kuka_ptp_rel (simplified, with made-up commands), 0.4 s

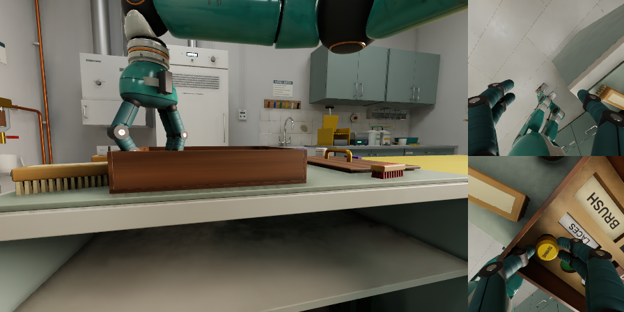R joints 127 28 -72 79 -81 95 -60, 493 79 910, -1 0 -100, 76 -66 -1, 34, tips 0 -26 146, 12 25 146, -12 26 146. L joints 125 113 -74 118 -67 102 -11, 384 396 986, 0 0 -100, 69 -73 0, 100, tips 0 59 146, 12 -58 147, -12 -58 147. Torso joints 356. Base. Camera 182 -13 942, 99 -14 -9, -14 -99 0

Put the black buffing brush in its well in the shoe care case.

R: PTP_REL {A1 0.85, A2 0.07, A3 0.52, A4 -0.49, A5 0.65, A6 0.86, A7 -0.16}
R: GRIP(36.4)
R: SET_thumb({thumb_x 0.0, thumb_y -1.0, thumb_z 0.0})
L: GRIP(100.5)
